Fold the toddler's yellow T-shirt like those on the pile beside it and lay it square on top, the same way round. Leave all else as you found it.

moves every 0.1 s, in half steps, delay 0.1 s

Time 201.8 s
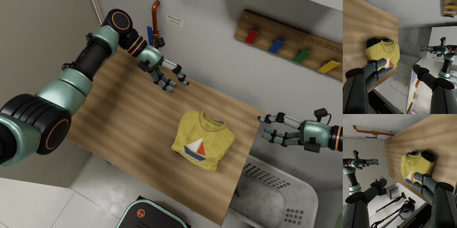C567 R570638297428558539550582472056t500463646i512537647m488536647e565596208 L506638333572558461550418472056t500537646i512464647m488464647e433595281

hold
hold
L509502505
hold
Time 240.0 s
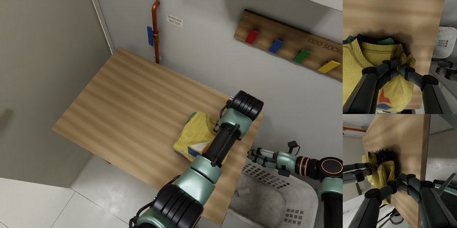C567 R577687290432563538555578469000t500497645i512505646m488505646e585624199 L553680306506600498587494452000t500506642i512493644m488493645e503623243

R490506502500500497500 L493482499494500489500
R492506503 L493482499494500489500
R489504503 L492482500492500488500
R490504502499500499500 L489482500492500485500
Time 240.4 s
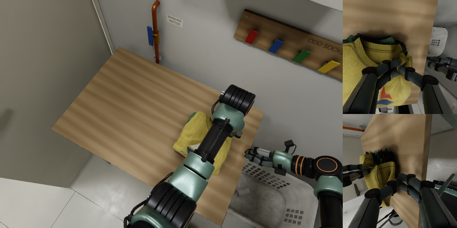C567 R576689291433564538556577469000t500497645i512505646m488505646e585623200 L552677306514599493586484452000t500506642i512493644m488493645e499625244

R490506502 L486480501491500483500
R492506503500500497500 L483480501491500483500
R492504503500500497500 L485480502491500483500
R490504502 L485482502491500483500
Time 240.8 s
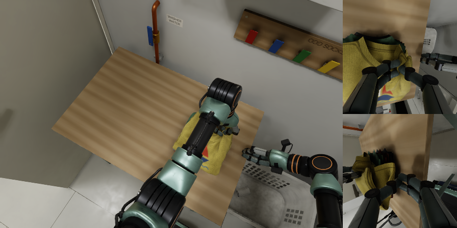C567 R574691292434565537557576469000t500497645i512505646m488505646e584621202 L549673307527595486583470454000t500506642i512493644m488493644e493626247

R490506502499500499500 L485480502491500483500
R490506502 L483480501491500483500
R490504502500500497500 L484480499489500482500
R490504502500500497500 L483480501491500481500
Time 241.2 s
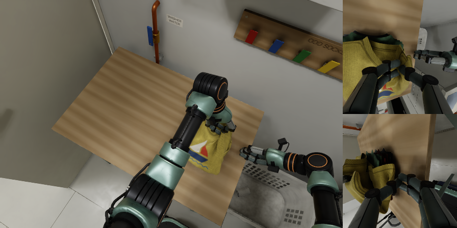C567 R572692293434566537558575468000t500497645i512505646m488505646e584619204 L547670307537591481580458456000t500506642i512493644m488493644e487627249

R490504502 L485478502492502482500
R490504502499500499500 L485480502491502483500
R492504500 L486480501491500483500t500478487
R496502499500500497500 L490488499
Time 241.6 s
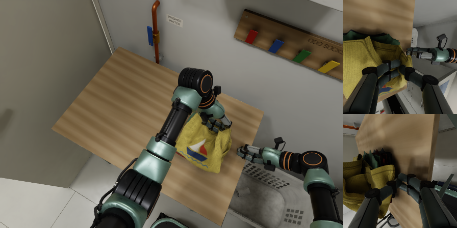C567 R570694294435567536559574468000t500497645i512505646m488505646e585616207 L544666308548584475573446459000t500505642i512493644m488493644e480628252

L496494499498500496500
Li500518491m500518491
hold
hold
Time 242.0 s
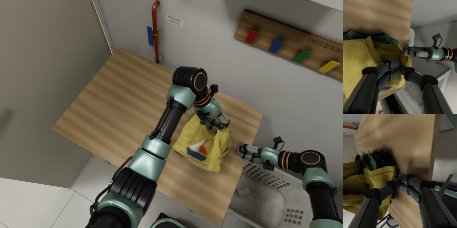C567 R570695294436568536559574468000t500497645i512505646m488505646e585616207 L544665308549583474572444459000t500505643i512493644m488493645e479628253

Lt500478486
R498494493
hold
hold
hold
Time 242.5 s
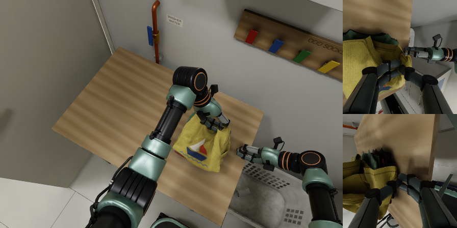C567 R570694294436568536559574468000t500497645i512505646m488505646e584618206 L544665308549583474572444459000t500505642i512493644m488493645e479628253

hold
L500498497
hold
R500496494 L501498496
R504496493 L504498493 B500502500
R508496488 L508498491 B501504500
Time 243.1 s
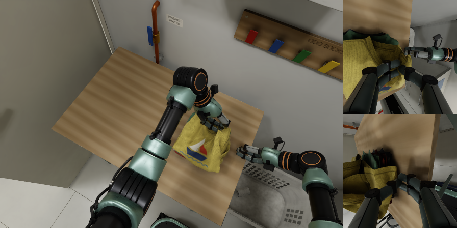C567 R571694294436567536559574468000t500497645i512505646m488505646e584618206 L544665308549583474572444459000t500505642i512493644m488493645e479628252

R509496487 L509498490 B501507500
R512498484 L512498490 B501509500
R516498485 L515498487 B501511500
R519498482 L519498482 B502513501
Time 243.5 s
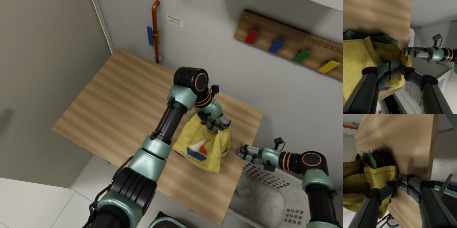C567 R571694294436568536559574468000t500497645i512505646m488505646e582620205 L544665308549583474572444459000t500505642i512493644m488493645e478628253

R522496479 L523498481 B502514501
R525496479 L523498481 B502515500
R526496478 L526498478 B502516500
R526496478 L526498478 B502516500
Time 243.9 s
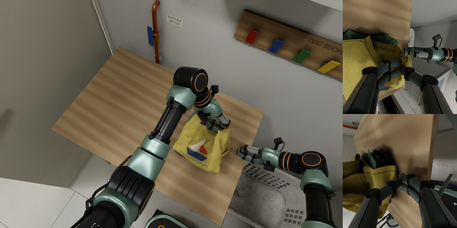C567 R571694294436568536559574468000t500497645i512505646m488505646e578623205 L544665308549583474573445459000t500505642i512493644m488493645e477629254

R524498476 L527496479 B502517501
R523498478 L523496481 B502516501
R523496481 L523498481 B502515500
R523496481 L523498481 B502514500
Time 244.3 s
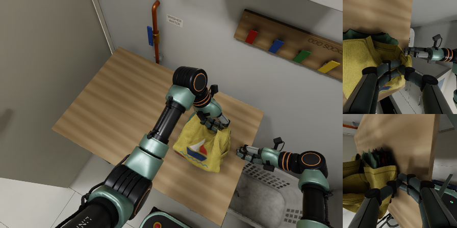C567 R570694294436568536560574468000t500497645i512505646m488505646e575625206 L544665308549583474573444459000t500505642i512493644m488493645e475629255

R520498481 L522498482 B502512500
R518498484 L521498484 B502511500
R514498485 L515498487 B501509500
R512496490 L511498488 B501508500
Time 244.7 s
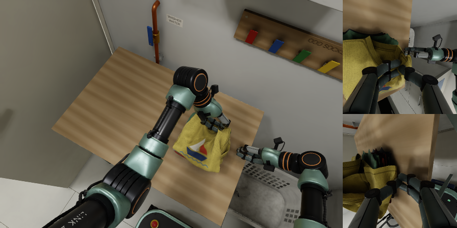C567 R571694294436568536559574468000t500497645i512505646m488505646e573626207 L544665308549583474573444459000t500505642i512493644m488493645e475629255

R507496493 L505498491 B500505500
R503496494
hold
hold
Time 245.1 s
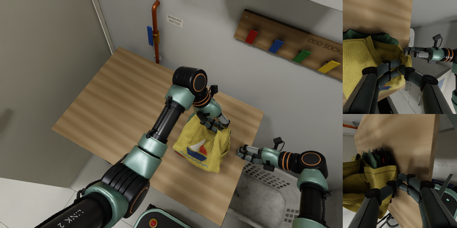C567 R570694293436568536560574468000t500497645i512505646m488505646e572627207 L544665308549583474573444459000t500505642i512493644m488493645e474629255

hold
hold
hold
hold
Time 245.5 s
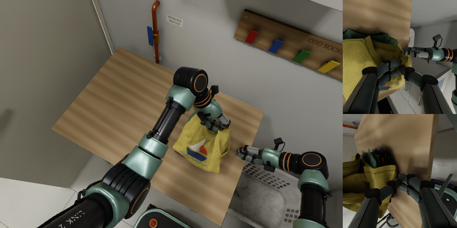C567 R571694293436568536559574468000t500497645i512505646m488505646e572626207 L544665308549583474573444459000t500505642i512493644m488493645e474629255

R490496502 L496496499
R482494508 L494494500500500497500
R478492509 L492496500498500496500
R479492511501500501500 L492496500
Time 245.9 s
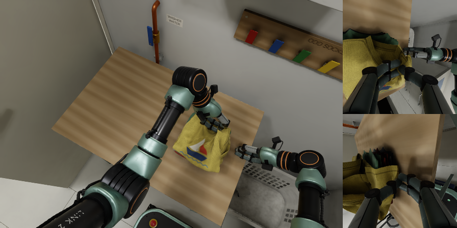C567 R568693295435567536559574468000t500497645i512505646m488505646e571626207 L543665308550582474572443460000t500505642i512493644m488493645e473630256

R479494511 L492494500497500497500
R479494511 L493494502
R478492509 L493494502498500496500
R481492509 L492494500
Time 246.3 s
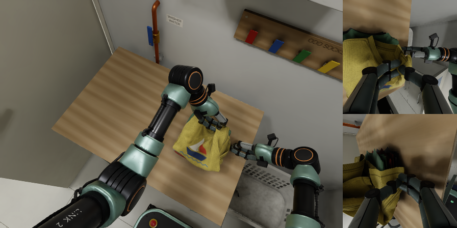C567 R564693298435567536559574469000t500497645i512505646m488505646e569626209 L542664309552581473571441461000t500505642i512493644m488493645e472630257

R486488506501500501500 L492494500500500497500
R493482502t500511494i500491496m500491496 L493496499500500497500
R497480497t500521487i500483491m500483491 L494496500498502496500
R497480497500500503500t500526483i500479488m500479488 L494494500
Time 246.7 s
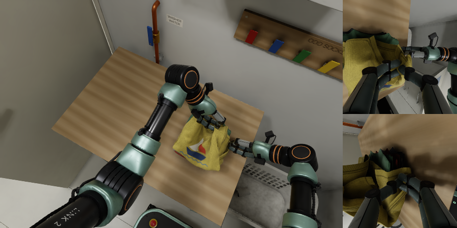C567 R562690299435566537558575469000t500499643i512503645m488503646e567627209 L541664309554580472569439461000t500505642i512493644m488493645e470630257

R497480497t500524484 L494494500499500499500
R497480497501500501500
R494482497501500501500t500518488i500483491m500484491
R493482502t500513491i500488494m500488494 L500498497
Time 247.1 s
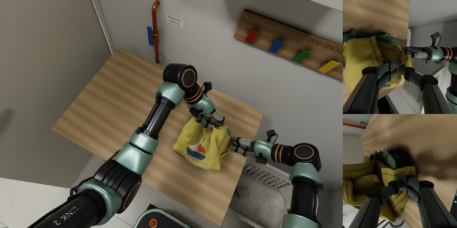C567 R561686299434565537557576469000t500501642i512502645m488502645e566628208 L540663309554579471569439461000t500505642i512493644m488493645e469630258

R493482502501500501500t500508494i500492496m500493496
R492484503503500503500t500503497i500496498m500497498
R489490503502500504500t500499500i500500501m500501500
R485492505t500497501i500502501m500503501
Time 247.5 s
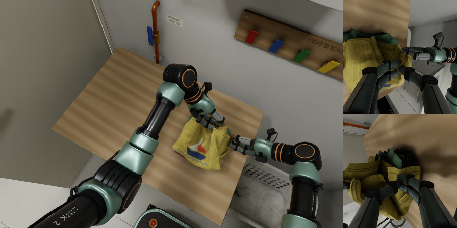C567 R560684300433563538556577470000t500499643i512503645m488504645e566628208 L540663309554579471569439461000t500505642i512493644m488493645e469630258

R483494506501500501500t500497501i500502501
R485494505501500501500
R490494502t500499500
Rt500509495i500492496m500493497
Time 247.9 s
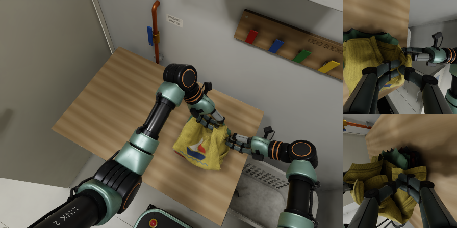C567 R557683301432563538555578470000t500497643i512504646m488505646e564628208 L540663309554579471569439461000t500505642i512493644m488493645e469630258

Rt500519488i500484491m500484492
R499498499t500524484i500480488m500480489
Ri500481489
Rt500518488i500484491m500485491
R500500494498500496500t500512493i500490495m500490495
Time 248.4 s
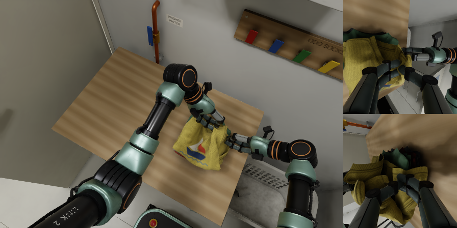C567 R557683302432563538555578470000t500501641i512501644m488502644e564628209 L540663309554579471569439461000t500505642i512493644m488493645e469630258

R501502493495500490500t500506496i500494497m500495497
R501504490492500488500t500500499i500499500m500499500
R501504493492500488500t500495502i500503502m500503502
R500506494495500490500i500502501m500502501
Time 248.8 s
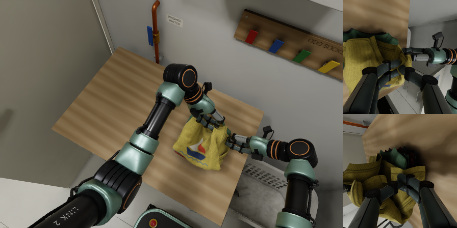C567 R557684300436568536560573467000t500499642i512503645m488504645e562628208 L540663309554579471569439461000t500505642i512493644m488493645e469630258

R499506499498500493500t500508497i500493497m500494497
R493504502t500518489i500485492m500485492
R489502503t500524484i500481489m500481489
R485500505t500522485
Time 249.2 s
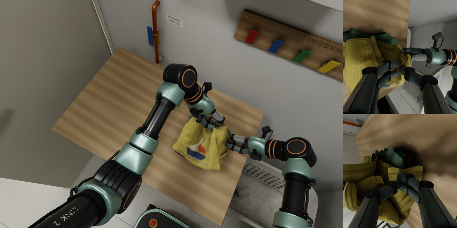C567 R557685301439571535563570466000t500501642i512502645m488503645e561628209 L540663309554579471569439461000t500505642i512493644m488493645e469630258

R486498503
R486498503
R487498505t500520487i500482490m500482490
R487498505
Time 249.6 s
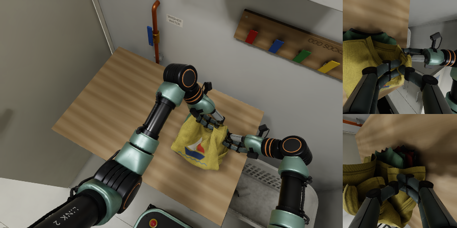C567 R554685302439571534563570466000t500502641i512501644m488502644e560628210 L540663309554579471569439461000t500505642i512493644m488493645e469630258

R487498505
R486498503t500520486
R487498505
hold
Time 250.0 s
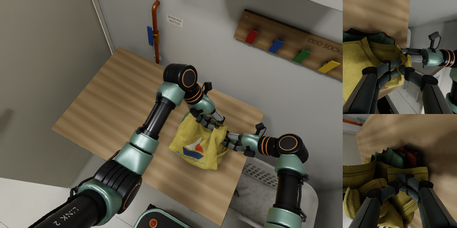C567 R552685303439571534563570466000t500502642i512501645m488501644e558627211 L540663309554579471569439461000t500505642i512493644m488493645e469630258

R496498499
hold
hold
hold
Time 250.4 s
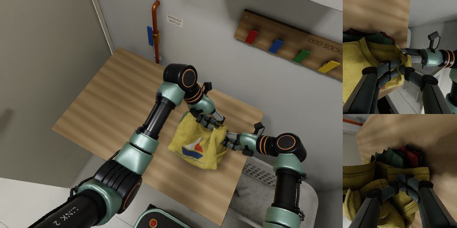C567 R552685304439571534563570466000t500502642i512501645m488501644e558627211 L540663309554579471569439461000t500505642i512493644m488493645e469630258

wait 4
R499494499
R500490497
R500486497
R501486496
R505488491501500501500t500513492i500488494m500488494
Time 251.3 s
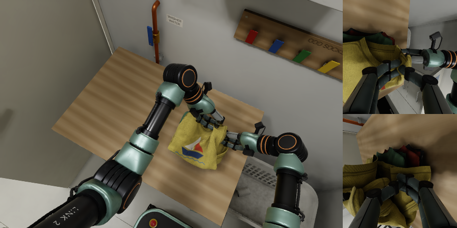C567 R552683303439571535563570466000t500502642i512501645m488501644e558628210 L540663309554579471569439461000t500505642i512493644m488493645e469630258

R511490485502500504500t500499500i500499499m500499499
R513490482503500506500t500485504i500511502m500510502
R513490482503500506500t500489503i500507501m500507501
R512490481503500506500t500484503i500512501m500512501
